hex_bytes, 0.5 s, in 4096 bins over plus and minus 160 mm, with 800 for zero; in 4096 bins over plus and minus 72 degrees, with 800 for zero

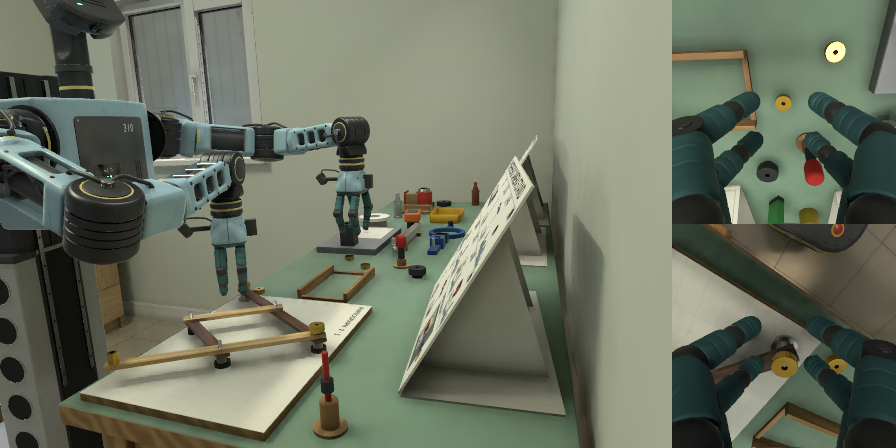R -215 288 899, 0 100 0, -20 0 98, 33, tips 19 -25 131, 19 25 131, -19 25 131, -19 -25 131. L 31 234 1118, -1 100 0, 42 0 91, 36, tips 19 26 131, 19 -26 131, -19 -26 131, -19 26 131. Base. Camera 326, -1 20 98, 100 5 0

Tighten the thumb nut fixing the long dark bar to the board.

7DA84B7E28008035927C68007607FE80089380080089A800800768801800800800800800800AE4800800800800800800800800800800800800800800800
